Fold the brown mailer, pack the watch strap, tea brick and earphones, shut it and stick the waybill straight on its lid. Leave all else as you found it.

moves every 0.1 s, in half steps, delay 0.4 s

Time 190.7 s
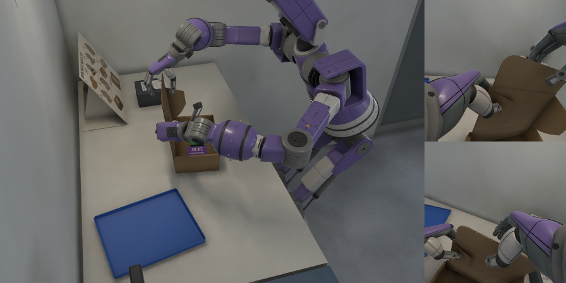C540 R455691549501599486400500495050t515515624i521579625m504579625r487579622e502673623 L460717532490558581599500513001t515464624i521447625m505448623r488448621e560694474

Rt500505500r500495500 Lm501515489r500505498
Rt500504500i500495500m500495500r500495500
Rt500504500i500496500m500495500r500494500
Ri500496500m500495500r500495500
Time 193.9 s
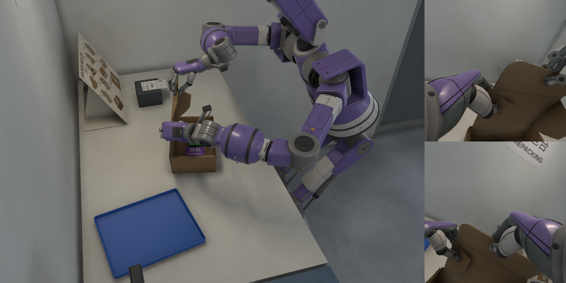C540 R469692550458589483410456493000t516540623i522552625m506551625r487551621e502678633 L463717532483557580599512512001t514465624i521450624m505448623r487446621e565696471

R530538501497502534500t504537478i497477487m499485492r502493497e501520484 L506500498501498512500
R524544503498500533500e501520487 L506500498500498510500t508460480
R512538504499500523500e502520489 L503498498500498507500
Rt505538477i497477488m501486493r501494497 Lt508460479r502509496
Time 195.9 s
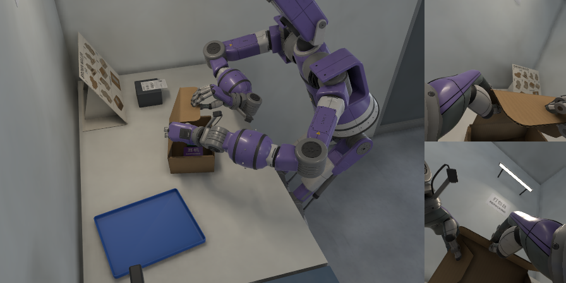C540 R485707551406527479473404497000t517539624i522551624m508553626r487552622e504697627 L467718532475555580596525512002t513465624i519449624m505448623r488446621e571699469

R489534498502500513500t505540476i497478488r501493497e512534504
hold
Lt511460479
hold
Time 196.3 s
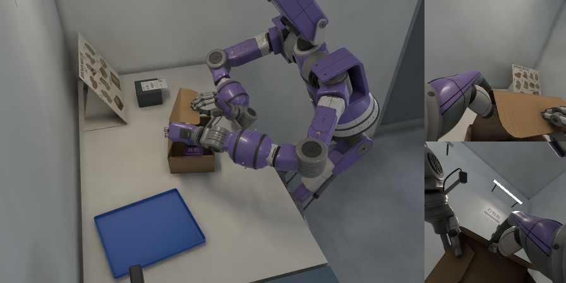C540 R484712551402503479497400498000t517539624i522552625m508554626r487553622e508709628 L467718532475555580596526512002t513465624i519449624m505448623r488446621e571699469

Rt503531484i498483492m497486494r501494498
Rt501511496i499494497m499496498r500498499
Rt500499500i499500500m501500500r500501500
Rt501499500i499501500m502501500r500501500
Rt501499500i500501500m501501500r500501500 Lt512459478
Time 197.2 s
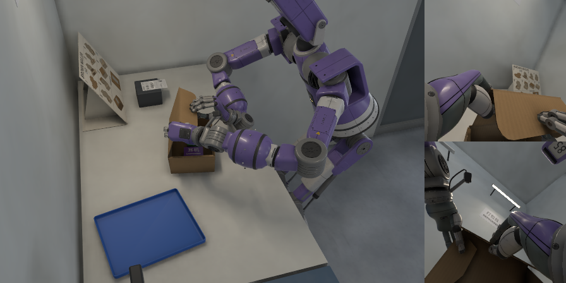C540 R483714551402501479499400498005t516537624i521556626m508558627r487557623e508711628 L467718532475555580596526512002t513465624i519449624m505448623r488446621e571699469

Rt499483500i499522498m496519497r501518498
Rt500482500i499525497m496520496r501521497
Rt500483500i499525497m496519497r503524496
Ri500509500m497514498r503520496 Lt509461478i500519490r500505497
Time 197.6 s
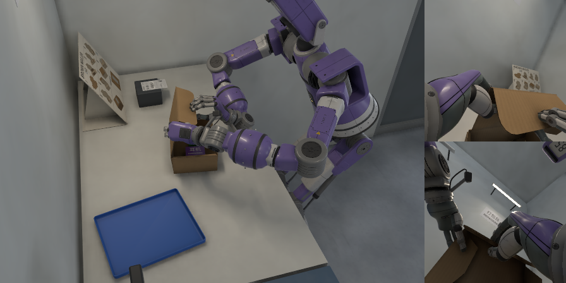C540 R483714550402503478498400498026t515528624i521568625m507569626r487567622e508711628 L467717532475555580596526512001t515465624i519448625m505448623r489448620e571699469

Ri501498503m498508500
Ri501492503m499501501r499498502
Ri501491502m501495502r499491504 Lt507462479i498519491r500504498
Ri500491501m502492502r499490504
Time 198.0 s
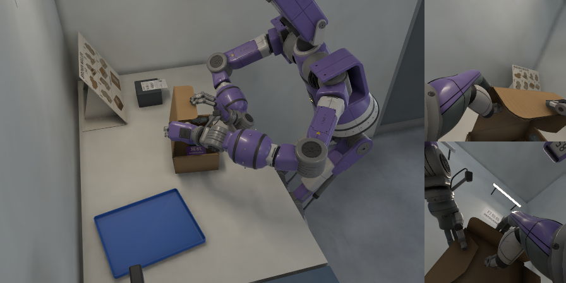C540 R483715550402503479498400497069t515509624i520595622m503592623r489592619e508711628 L467717532475555580596526512001t516464624i519448625m505448623r489448620e571699469

Ri500492501m502493502r499494502
R502502499i500493501
R513498501i500494501e507512503 Li499520490
R527494501e512524506
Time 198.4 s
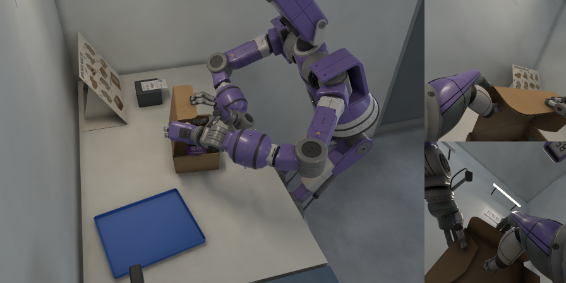C540 R483715550402503479498400497072t515505624i521592625m503594624r488593620e508711628 L467718532475555580596525512001t516464624i521447625m505448623r488448619e571699469

R536492502e517532510
R539490504e517534510
R548476506e520536511
R551462506499500498500i500502499e522538511
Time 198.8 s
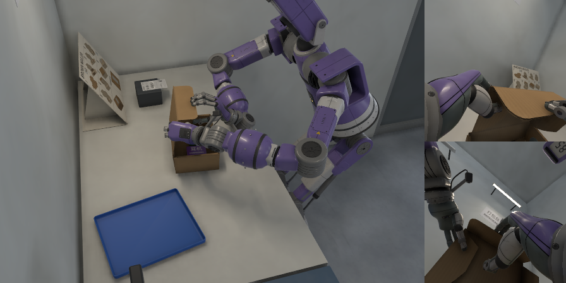C540 R486714550402503479497400497067t515505624i521586626m504588625r487589622e510713629 L467718532475555580596525512001t516464624i521447625m505448623r488448619e571699469

R529460507497500485500i500504499e521534512 L500502500
R501468504495498472500e519528513 Lt505462479
R482474503495498465500e517524510
R478474503494498463500i500501500e518522505
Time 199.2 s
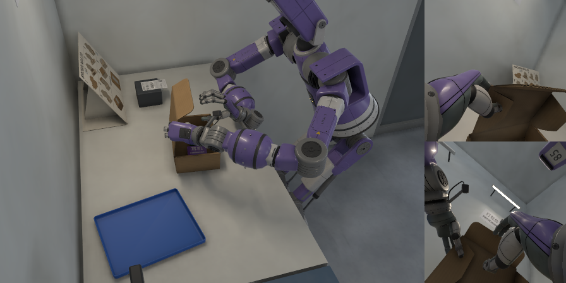C540 R495710551402504479496400497066t515505624i521584626m504588625r487589622e513721631 L467717532475555580596525512001t517464624i522447625m505448622r488449619e571699469

R480476502494498463500e518524497
R478476500493496461500e519524489
R478480500494496463500e517522483
R477480499494498463500
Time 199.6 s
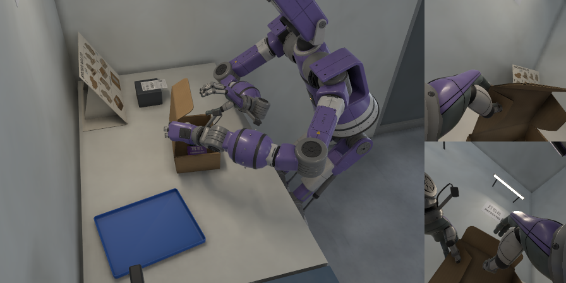C540 R494705552405522478477403500067t515506624i521587625m504588625r487589622e516725633 L467717532475555580596525513001t517464624i522447625m505448622r488449619e571699469

R478482500494498463500
R480482499494498460500
R480484502494498460500
R481484501494498463500e486476476 Lt504462480r501503499
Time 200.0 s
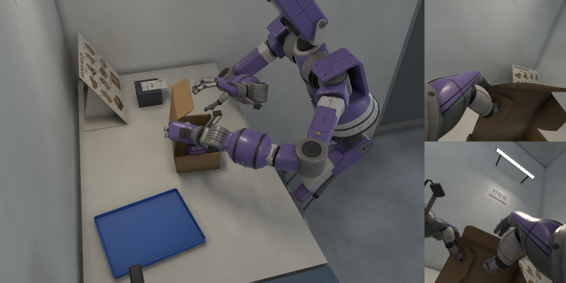C540 R490702552415546474452412503068t515506624i521588625m504588625r487589622e520730631 L467717532475555580596525513001t517464624i522447625m505448622r488449619e571699469

R480486502494498463500e482472478
R480486502494498463500
R480488499495498462500
R480486499495498462500
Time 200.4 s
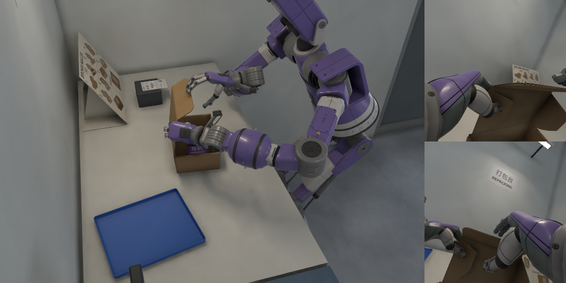C540 R486699552433568470427432506068t515506624i521588625m504588625r487589622e519728624 L467717532475555580596525513001t517464624i522447625m505448622r488449619e571699469

R483488500494498463500
R484488499494496463500e479464488
R484490499494496463500e446420538
R482492505494498460500e442412553
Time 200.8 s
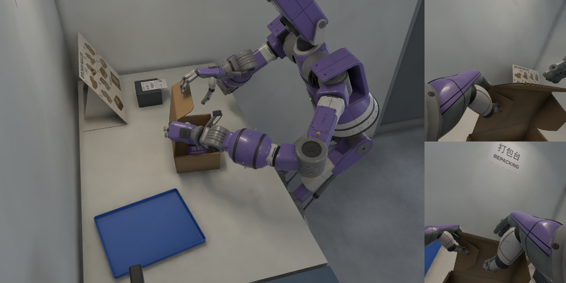C540 R483697552452581467413451507068t515506624i521588625m504588625r487589622e517724619 L467717532475555580596525513001t517464624i522447625m505448622r488449619e571699469

R483494507494500460500e466438531
R486494500494498460500e481460508
R486494497494498460500e486464505 Lt503462480
R486496500494498463500e487468506
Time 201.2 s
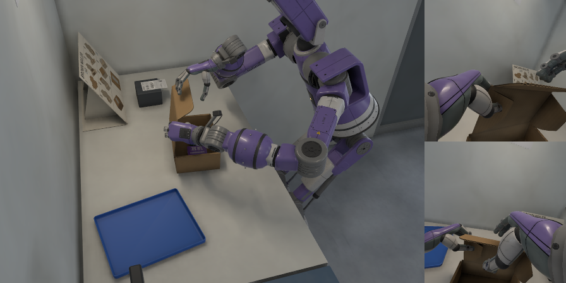C540 R481695551475589462403476507068t515506624i521588625m504588625r487589622e512716618 L467717532475555580596525513001t517464624i522447625m505448622r488449619e571699469

R486494500494496463500e489468508
R484496499493496461500e489466508
R483498497493498461500e490468507
R482502498495498462500e492470506
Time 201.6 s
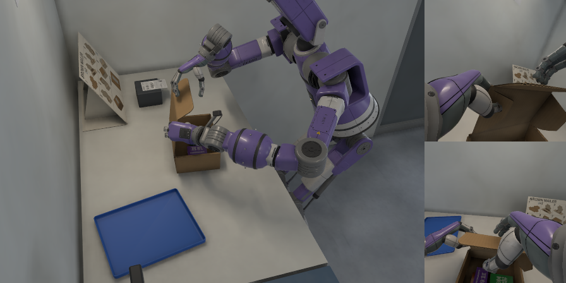C540 R479694551501591458400504506068t515506624i521588625m504588625r487589622e507705622 L467717532475555580596525513001t517464624i522447625m505448622r488449619e571699469

R482504498495498462500e493472505
R479506498493498461500e493470505
R479512498494498463500e495474503
R479516498494498463500e496476501
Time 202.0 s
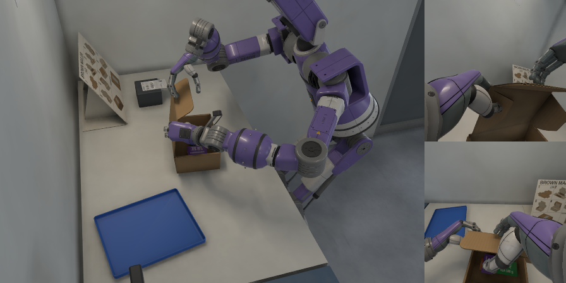C540 R477694551526585454405531503068t515506624i521588625m504588625r487589622e504698624 L467717532475555580596525513001t517464624i522447625m505448622r488449619e571699469

R482522498495498462500e496478498
R485524496494498463500e498482497
R488530496496498476500r499507501e498492504
R493540497498500490500r499510501e499506516
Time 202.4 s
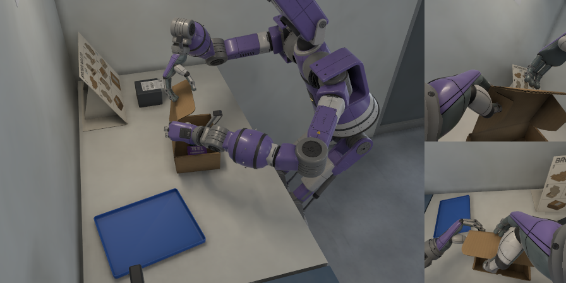C540 R474694551549573452417555500068t515506624i521588625m504588625r488586621e503692624 L467717532475555580596525513001t516464624i522447625m505448622r488449619e571699469

R496548498r499513501e499514520
R497550495500500500500m499506501e501520516
R499548496500500507500m499509501r498522501 Lt504461479m500513492
R503542498499500516500m499513502r498527501
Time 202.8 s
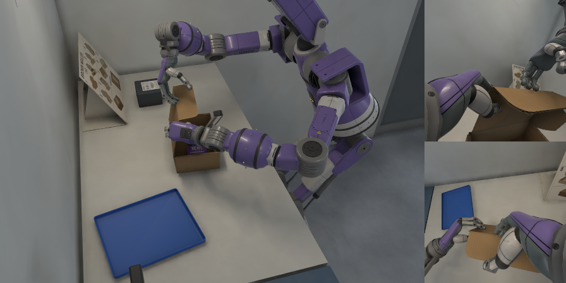C540 R471697551562560450429571497065t515506624i521588625m505583625r488575620e502687625 L468718532475555580596525512001t516464624i522448625m505448622r488448620e571699469

R506538498498500521500m499516502r498535501
R506536498498498521500m498518502r498538501
R503534498499498513500m498520502r498541500 Lt508458476i498521488m499510496r500504499
Rm498520502r498543498
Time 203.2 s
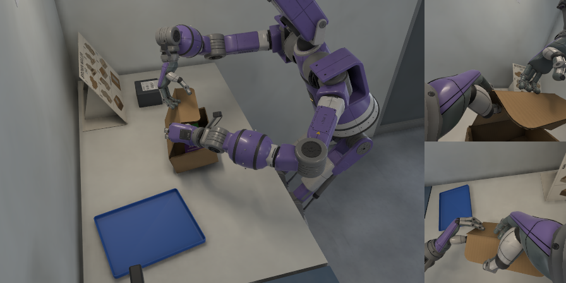C540 R471700550560562450427568497062t515506624i521588625m505578623r488569619e502688627 L467719532475556579596525512001t513465624i521449625m505448622r488447620e571699469

Rm498518501r498542496
Rm498515501r498539495
Rr498532494
Rm498505501
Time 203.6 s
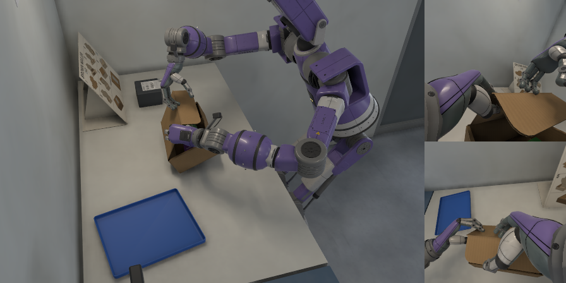C540 R472702550552569450419558496066t515506624i521588625m504585624r488575621e503691632 L467721532476556579596524512001t511465624i521449624m504448623r488447621e571700470

R502524496m498503501
R502512496m499501501r498523495
R502500496m499499501r498522495
R502496496m499497501r498520496
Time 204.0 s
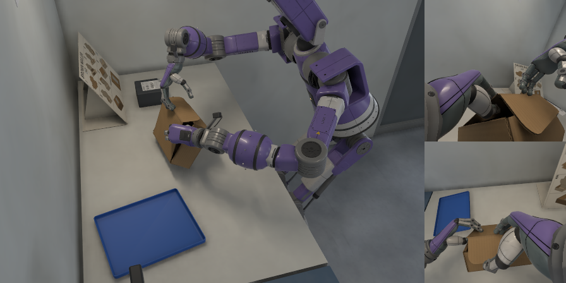C540 R471702551551570450418558497072t515505624i521588625m504596625r488593621e503692632 L467720532475556579596525513002t510465624i520449624m503448623r488448620e571699469

R502498496m499493501r499516497
R503500498m500490501r499513498
R502502499m500488500r500511499
R501500497m500490499r500509499
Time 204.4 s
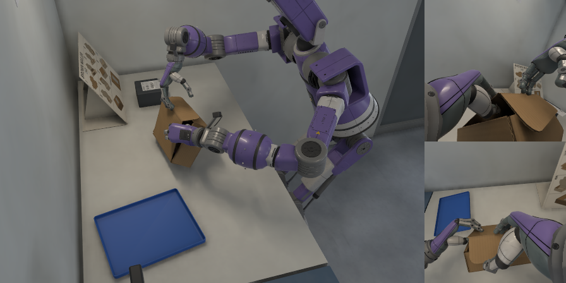C540 R471700550552569450419558497073t515505624i521588625m503600626r487598620e502690631 L467719532475555579596525513001t511465624i520449624m503448623r488449620e571699469

R501498497m501497499r500506500
R501498497r499503500
R500498500r499502500
R500496500r500501500
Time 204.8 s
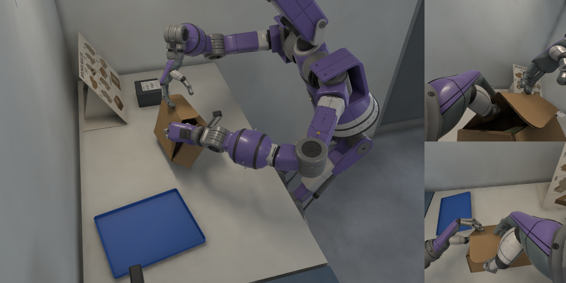C540 R472699550552569450419559497068t515505624i521588625m503589626r487600621e502689631 L467718532475555579596525513001t511465624i520448624m503448623r488449620e571699469

R500494500r500499500
R502494499r500499500 Lt508464482i499518491m501507497
R502494499r499497500 Lt507469486i500515493m501506497
R500494500r499498500
